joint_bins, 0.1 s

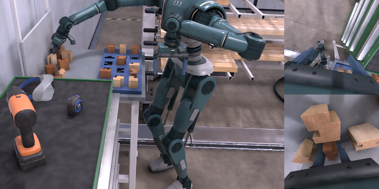R joints 74 44 -92 54 -113 57 -125, 635 -447 41, 35 -24 -91, 57 82 0, 39. L joints 109 88 -96 133 -81 99 -64, 300 340 233, 0 0 -100, 94 -34 0, 110. Torso joints 458. Base. Camera 915 1345 825, -38 -77 -52, -91 42 4

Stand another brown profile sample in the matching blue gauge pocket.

128 128 128 128 128 128 128 78 128 128 128 128 128 128 128 255 128 128 128 128
